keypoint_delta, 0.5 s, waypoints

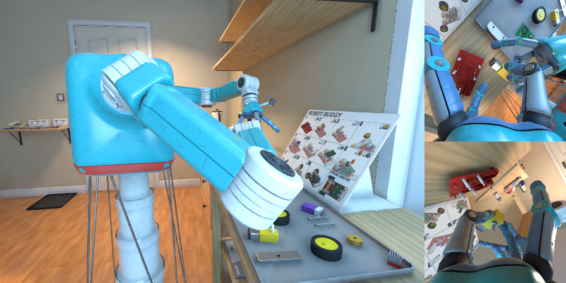R 125 166 792, 13 38 92, -10 -92 39, 15, tips 0 -12 122, 76 0 122, 0 16 122, -75 0 121. L 161 121 830, 7 91 -41, 15 -42 -90, 46, tips 0 30 123, 96 0 108, 0 -30 123, -92 0 112. Base. Camera 1111, 0 17 98, 100 1 0

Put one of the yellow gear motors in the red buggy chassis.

R500500500499487505501514494t500524483i500500500m500465472r500500500 L503540479501499496498503503t500500500i499500500m500500500r496500496 B500500500
